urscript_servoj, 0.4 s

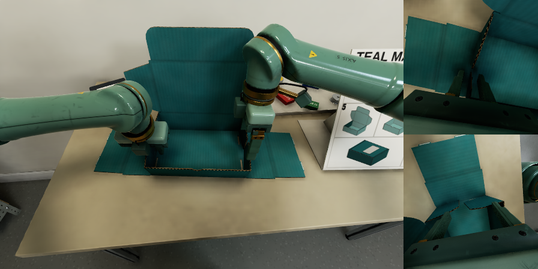R joints 97 30 -82 101 -131 121 -59, 493 -115 90, -11 0 -99, -99 2 11, 94. L joints 92 38 -89 117 97 -104 110, 500 134 34, 24 -1 -97, -2 -100 0, 32. Torso joints 207. Base. Head 0 50. Camera 202 0 455, 64 0 -77, 0 -100 0
servoj([1.6889, 0.5317, -1.4238, 1.7616, -2.2794, 2.1075, -1.0381]) # right
rq_move(36) # right
servoj([1.6032, 0.6678, -1.5455, 2.0400, 1.6986, -1.8069, 1.9251]) # left
rq_move(181) # left
set_torso([0.207])
set_base([0.000, 0.000, 0.0000])
set_head([0.0014, 0.8735])

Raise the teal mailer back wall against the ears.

servoj([1.6839, 0.5283, -1.4269, 1.7485, -2.2752, 2.1055, -1.0469]) # right
rq_move(35) # right
servoj([1.6020, 0.6671, -1.5452, 2.0378, 1.6971, -1.8059, 1.9228]) # left
rq_move(255) # left
